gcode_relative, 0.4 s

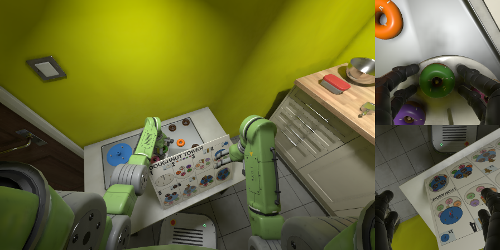R 348 -172 280, 0 0 -100, 0 100 0, 126, tips 18 -74 147, 18 74 147, -18 74 147, -18 -74 147. L 508 193 34, -2 -9 -100, -98 19 0, 55, tips 19 36 146, 18 -35 146, -18 -40 147, -18 41 147. Base. Camera 105 6 881, 58 5 -81, 8 -100 0

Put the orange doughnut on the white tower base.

T2 G91 G1 X1.4 Y-1.8 Z31.4 A0.5 B0.1 C-1.5 S55.3
T2 M100 (middle) 0.0 3.7 -1.2
T2 M100 (ring) 0.0 -5.1 -0.5
